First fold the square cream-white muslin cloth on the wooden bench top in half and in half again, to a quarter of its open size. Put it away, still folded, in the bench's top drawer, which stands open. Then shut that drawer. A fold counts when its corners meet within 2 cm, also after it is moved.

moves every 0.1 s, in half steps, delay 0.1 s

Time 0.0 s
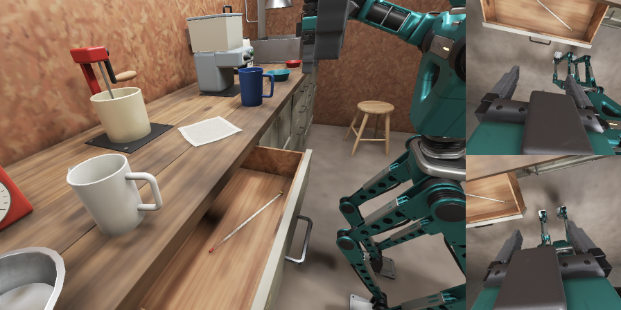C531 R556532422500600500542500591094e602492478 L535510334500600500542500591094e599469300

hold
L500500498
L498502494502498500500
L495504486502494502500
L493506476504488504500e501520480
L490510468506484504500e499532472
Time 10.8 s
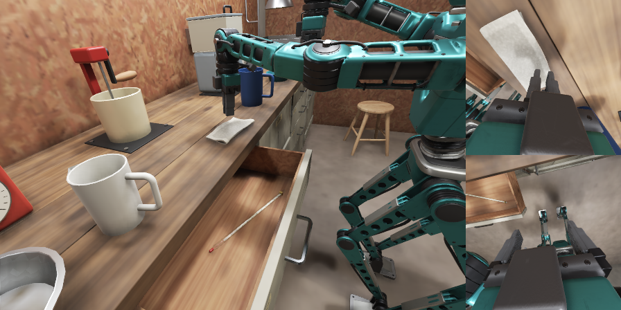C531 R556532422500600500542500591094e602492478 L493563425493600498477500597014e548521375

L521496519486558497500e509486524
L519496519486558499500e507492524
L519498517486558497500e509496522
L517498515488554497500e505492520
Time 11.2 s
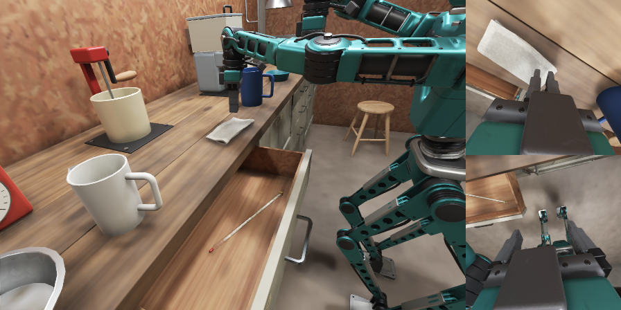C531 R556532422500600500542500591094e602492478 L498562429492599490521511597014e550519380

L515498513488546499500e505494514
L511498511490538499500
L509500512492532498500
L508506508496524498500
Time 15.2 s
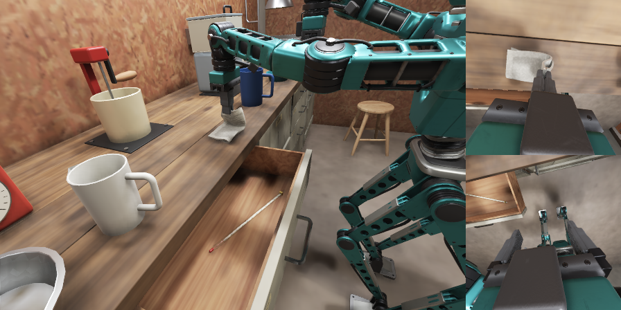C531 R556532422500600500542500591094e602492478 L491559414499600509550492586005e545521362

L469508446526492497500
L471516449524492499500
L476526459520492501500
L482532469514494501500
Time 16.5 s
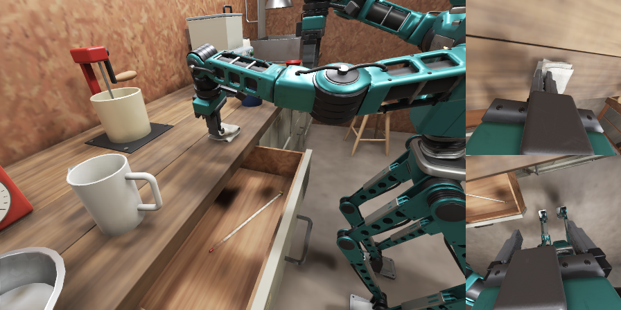C531 R556532422500600500542500591094e602492478 L482568400499596529544474586017e545529346

hold
hold
L500498500
L500486498
L498474498500498500500
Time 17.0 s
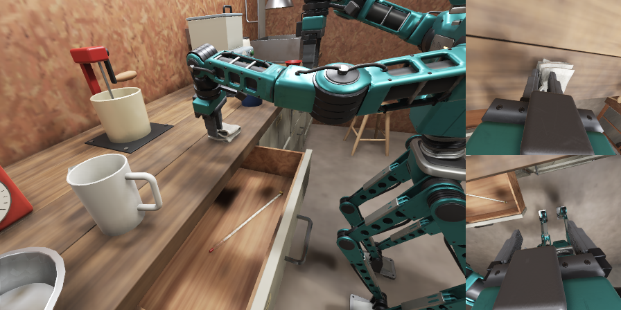C531 R556532422500600500542500591094e602492478 L482567400499596529543474586022e545528346

L500470496500486498500
L504472498502472496500
L510482497502458496500
L514494499502446494500
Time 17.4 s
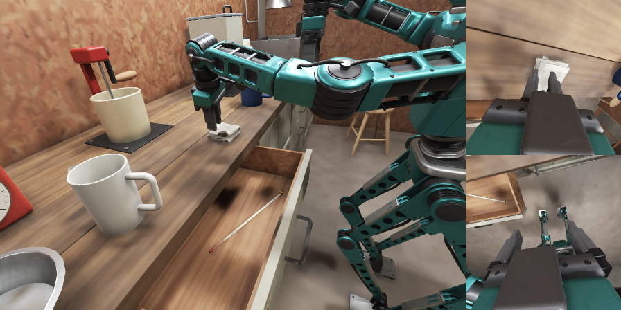C531 R556532422500600500542500591094e602492478 L483561400496595530529473592022e545527343

L516498499502442494500e504508468
L516498499502440494500e504502470
L516498499502440494500
L516498501504440494500
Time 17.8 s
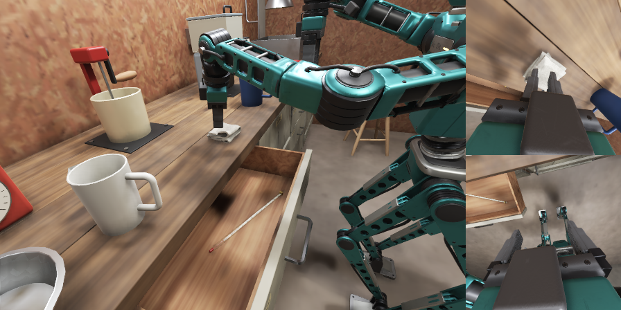C531 R556532422500600500542500591094e602492478 L486561400487596526486472595022e546528337

L516498499504440494500
L516498497502442492500
L516498499502446494500
L514498501502452496500
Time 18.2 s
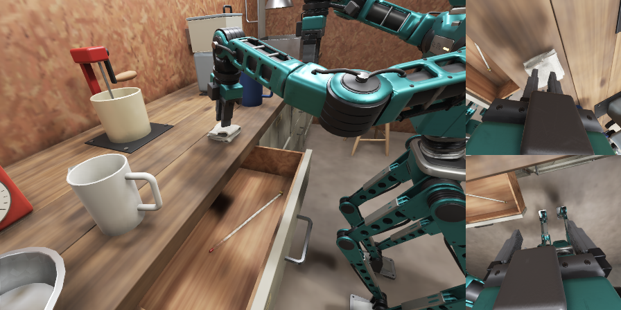C531 R556532422500600500542500591094e602492478 L490560399481596521445472579022e546530335

L512498499502460496500
L508500500502468496500
L506500500502476496500
L506500500500484498500
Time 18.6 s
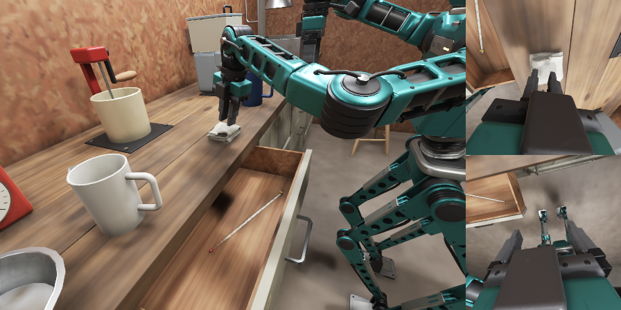C531 R556532422500600500542500591094e602492478 L492560399479596516424473560022e546530335

L504500500500492500500
hold
hold
L500522500500496498522e502502496
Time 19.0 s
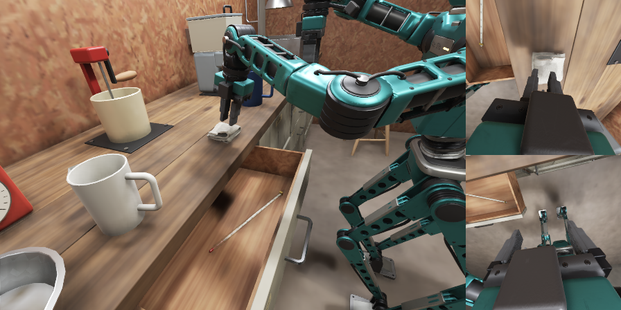C531 R556532422500600500542500591094e602492478 L493560399478596515421473555022e546530335

L500542500500492498500
L500548498500492500500
L500546498500492500500
L500536500500492500500
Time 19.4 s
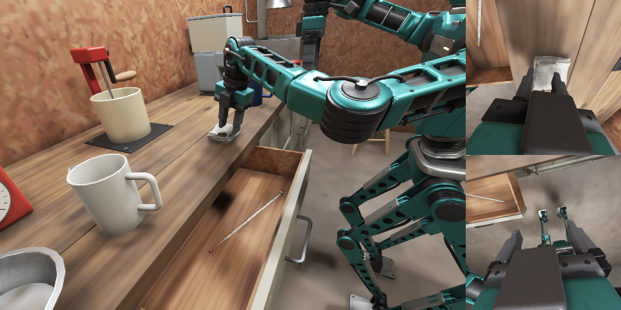C531 R556532422500600500542500591094e602492478 L493568399478597514418474551045e547534333

L500526500
L502514500500498500500
hold
hold
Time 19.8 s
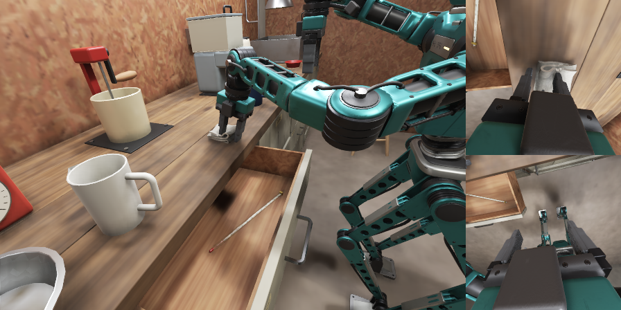C531 R556532422500600500542500591094e602492478 L493572399477596513416474548044e547535333

L500508500500500500460
L500508500500500500460
L500508500500500500460
L500506500500500498490
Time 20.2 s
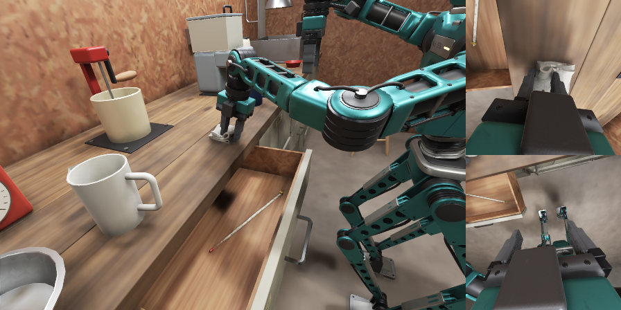C531 R556532422500600500542500591094e602492478 L493572399477596514417473548026e547535333

L502506498498500498490
L500508498498500498490
L500506500500500498490
L502508498500500498491
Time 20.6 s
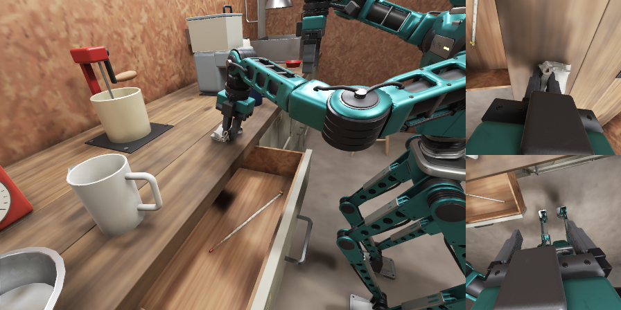C531 R556532422500600500542500591094e602492478 L493572399477596514416473548016e547535333

L502508498498500498492
L502508498498500498492
L502510498498500498494
L502510498498500498494
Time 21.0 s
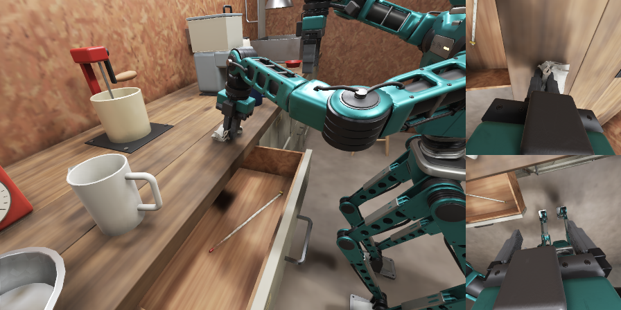C531 R556532422500600500542500591094e602492478 L493572399476596514416472548013e547535333

L502502498498500496494
L500490498
L500474498
L502456498500502500500
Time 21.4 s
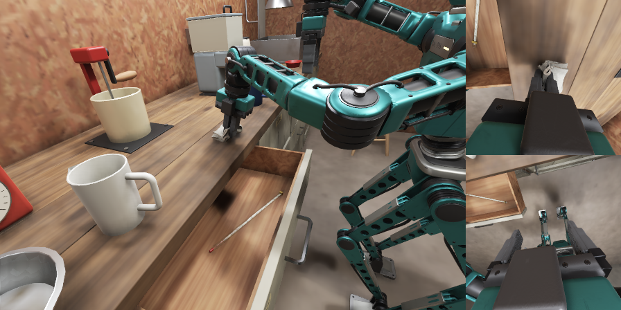C531 R556532422500600500542500591094e602492478 L493569399478597513416474548011e547534334

L508444496
L514442491
L517450489
L521462487
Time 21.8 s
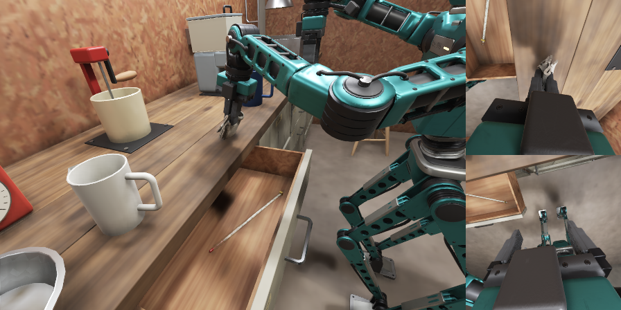C531 R556532422500600500542500591094e602492478 L496557397477597513417474548011e547530333

L521472489e503482482
L516478491e503488486
L510488493e502494492
L504496498e500496498
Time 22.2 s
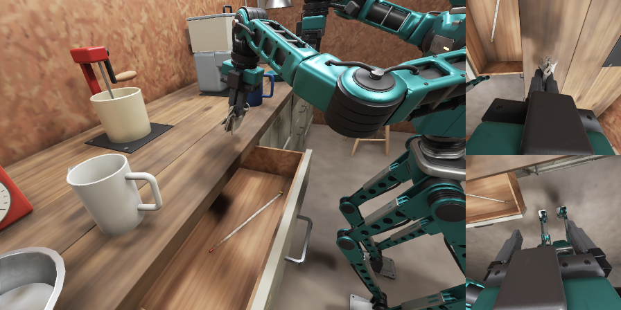C531 R556532422500600500542500591094e602492478 L499552395478597513417474548011e547527330

hold
hold
L500502500
hold
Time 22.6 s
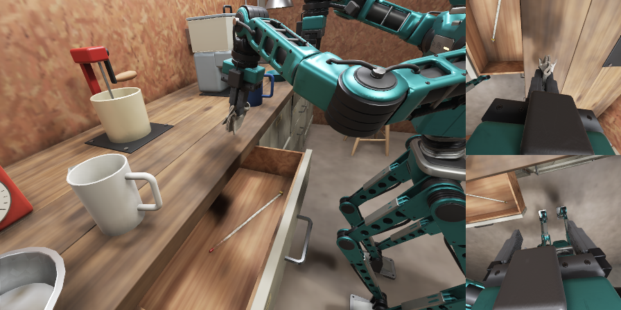C531 R556532422500600500542500591094e602492478 L499552395478597513416474548011e547527330

hold
hold
hold
hold
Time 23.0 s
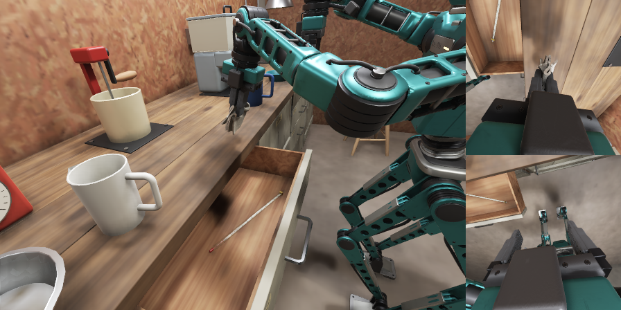C531 R556532422500600500542500591094e602492478 L499552395478597513416474548011e547527330

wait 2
L504500498
L521502489500496500500
L541506480500494500500
L560508469500492500500
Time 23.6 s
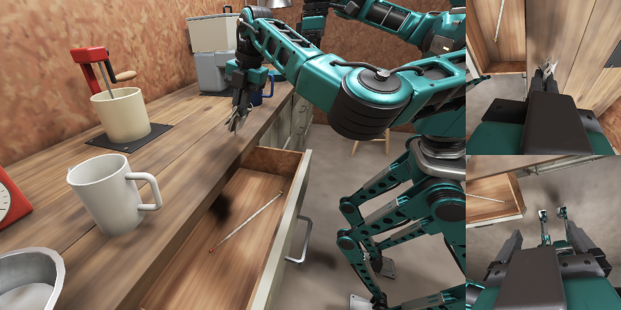C531 R556532422500600500542500591094e602492478 L504553393477597513415474547011e549528326

L572512462500490500500
L570530462500492500500
L558550469500494500500
L537572480502496500500
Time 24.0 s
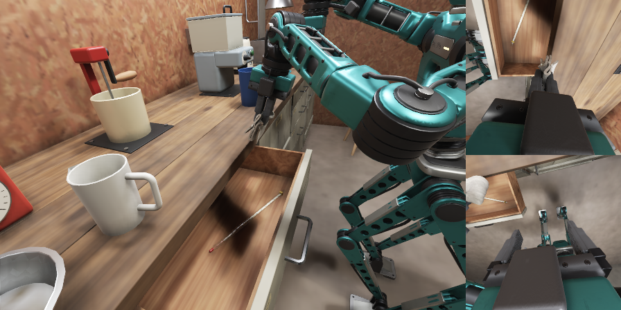C531 R556532422500600500542500591094e602492478 L518559385476596511413473542011e555532313

L518590491502498504500
L502596500504498508500
L490594505507498514500e521526479
L471586514509500520500e513522489
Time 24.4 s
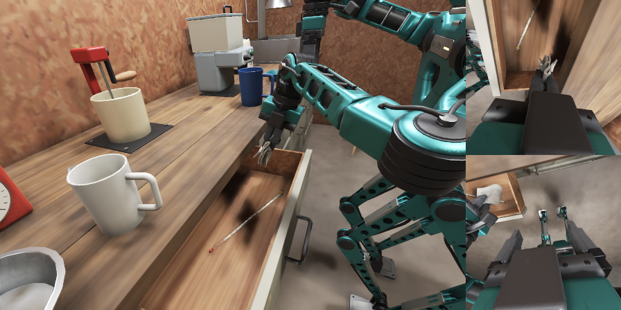C531 R556532422500600500542500591094e602492478 L520580384470594514414467540011e560538307

L453578520511500521500e506528504
L455578520509500518500
L473578513
L502568500498500496500
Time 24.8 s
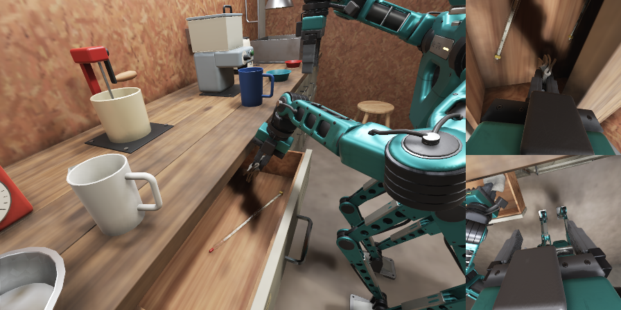C531 R556532422500600500542500591094e602492478 L512598388460590519419456538011e561545309

L523554489493500482500
L529540488491500478500
L523530489491500482500
L518520491493500486500
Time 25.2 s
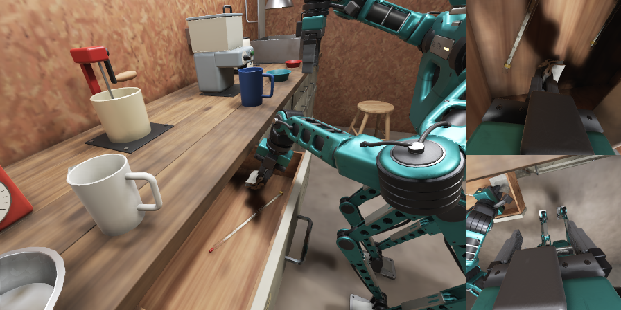C531 R556532422500600500542500591094e602492478 L517608385472595513414469540011e561548311

L512512493495500490500
L506506498498500494500
hold
hold
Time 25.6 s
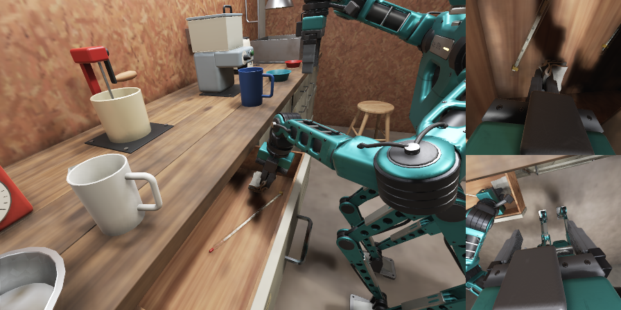C531 R556532422500600500542500591094e602492478 L518609385476596511413474541011e560548311

L500498502500500500521
hold
L500500500
hold
hold
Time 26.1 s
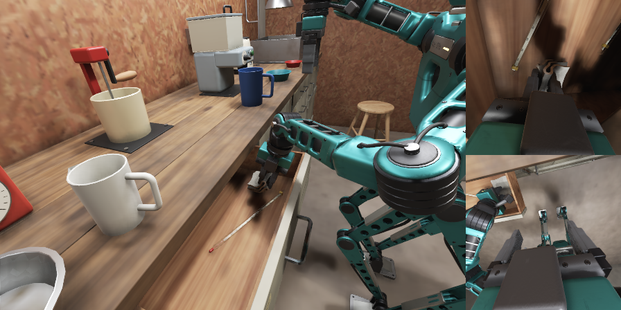C531 R556532422500600500542500591094e602492478 L518609385476596511413473541032e560548311

hold
L500498500
L502486500
L504470498
L504454494
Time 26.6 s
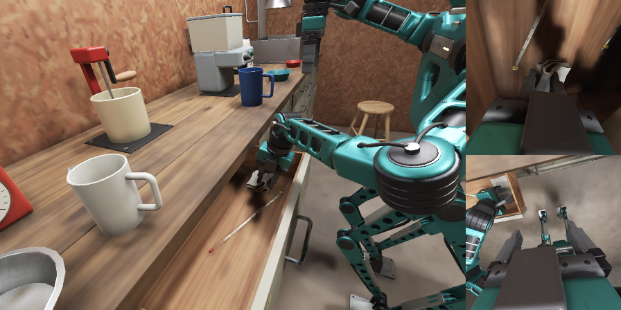C531 R556532422500600500542500591094e602492478 L518607385476596511413473541032e560547311

L504440492
L504422492
L503412490e495462488
L505408486
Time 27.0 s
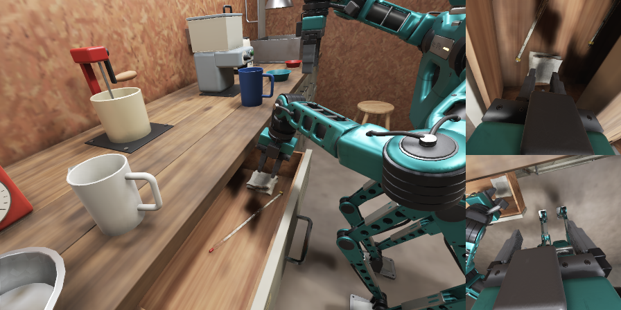C531 R556532422500600500542500591094e602492478 L519592383476596512413473541032e560540308

L513416479500500502500
L532446460502500506500
L553476441505500512500
L561492433507500514500
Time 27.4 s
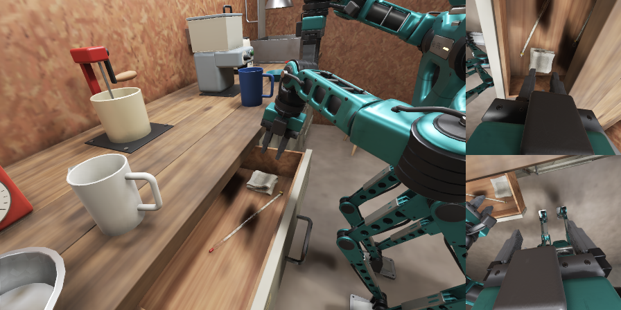C531 R556532422500600500542500591094e602492478 L524577376472595513414470540032e567533297

L563496433507500514500
L563498433507500514500
L563500435507500514500
L549510443505500510500
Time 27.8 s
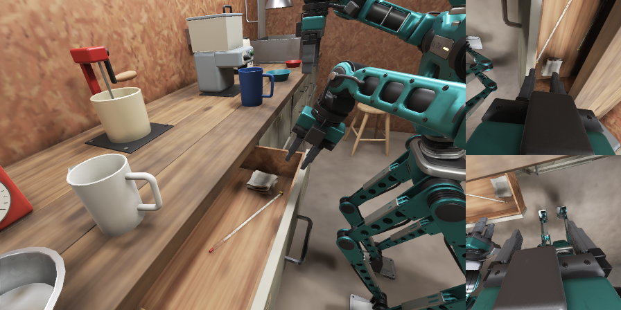C531 R556532422500600500542500591094e602492478 L538576360462591518418458538032e589518281

L522512469
L504506492
hold
hold
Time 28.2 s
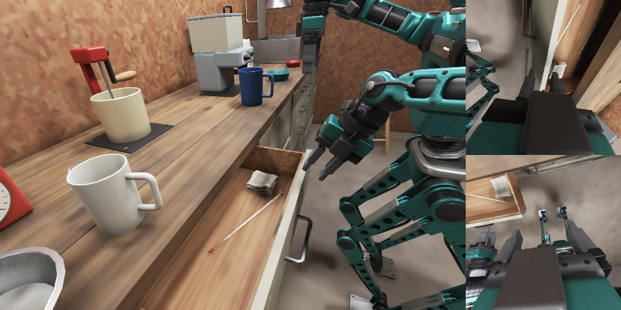C531 R556532422500600500542500591094e602492478 L543577355459589519419455538032e595513279

L506506494498500496500
L511516485495500490500
L515530479493498486500
L515542477493500486500
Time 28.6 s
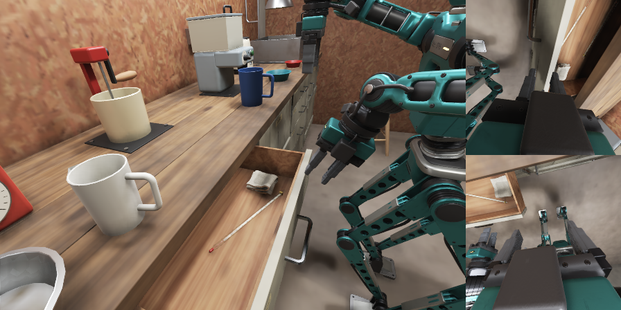C531 R556532422500600500542500591094e602492478 L545581352464592516416461539032e596513279

L509552484497500490500
L501558490
L494552496500500502500
L488538503
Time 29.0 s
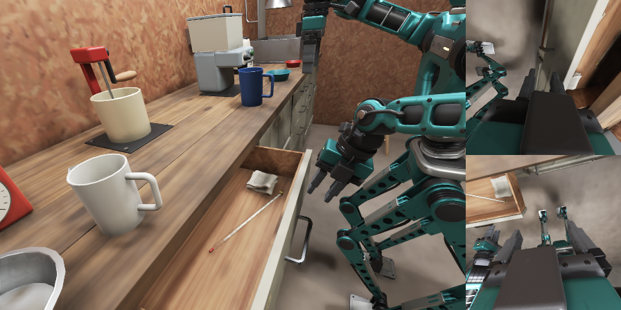C531 R556532422500600500542500591094e602492478 L545593349468593515415464539032e593515279

L480520507502500506500
L471508512505500510500
L457504518507500516500
L441504527509500522500
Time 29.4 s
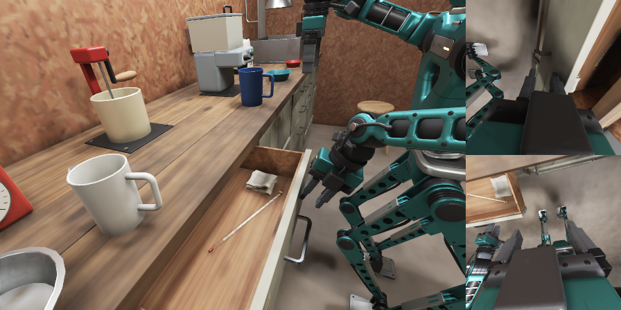C531 R557532422500600500542500591094e602492478 L540596352461591518418458538031e590518280

L428506534511500525500
L424506536513500527500
L424506536513500527500
L422504536511500525500
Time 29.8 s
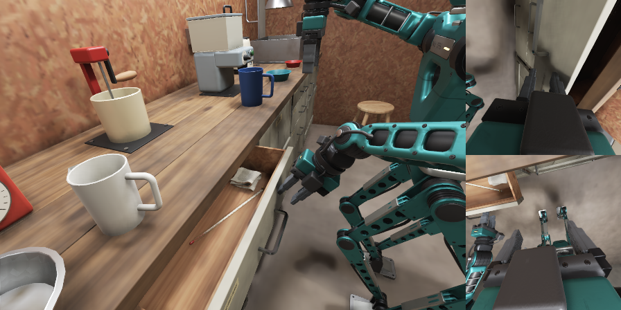C531 R556532422500600500542500591094e602492478 L525597358445579525428439533031e584525283

L422504536511500523500
L424504534509500524500
L430502532507500516500e467534526
L433500530504500508500e465526528
